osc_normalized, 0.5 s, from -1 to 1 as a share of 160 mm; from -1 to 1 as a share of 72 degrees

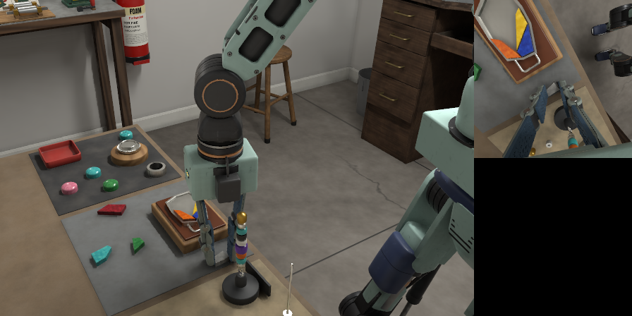R 502 -4 26, 0 0 -100, -100 -1 0, 25. Base. Camera 638 557 548, -24 -82 -52, -96 27 1

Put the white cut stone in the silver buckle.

[0.010, -0.029, 0.130, 0.000, 0.001, 0.004, 0.68, 0.000, 0.000, 0.000]
